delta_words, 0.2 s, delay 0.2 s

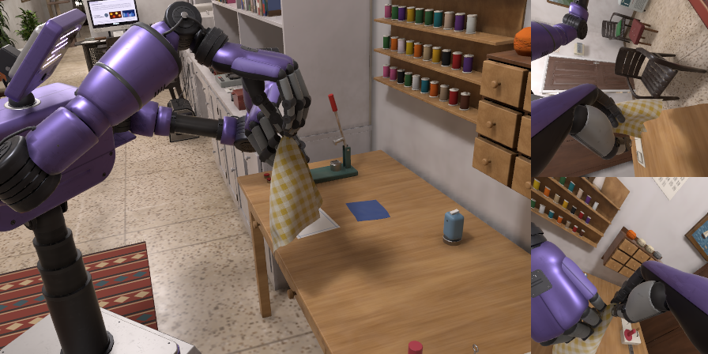R 20 373 1107, 24 97 -2, 97 -24 -8, 0, tips 24 72 219, 37 93 221, 7 94 220, -22 88 213, -49 91 191. L 36 510 1197, 56 71 -43, 60 1 80, 45, tips 27 -46 218, 36 -117 219, 7 -118 219, -22 -119 213, -48 -122 191. Camera 860, -4 42 91, 100 9 0

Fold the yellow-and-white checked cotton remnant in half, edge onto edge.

R right 0 open 1t505532488i498480492m501491495r500501500l500500500 L right 0 open 1t500501500i500500500m500500500r500500500l500500500
